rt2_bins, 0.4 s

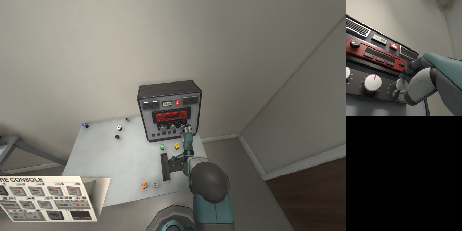R -71 646 169, -39 90 -21, 27 33 90, 27, tips 15 25 124, 22 65 125, 4 68 125. Base. Head 99 51. Camera -71 248 784, -9 62 -78, 99 15 0

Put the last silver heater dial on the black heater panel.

0 126 136 125 128 126 128 222 128 128 128 128 128 128 128 128 128 128 128 128 128 128
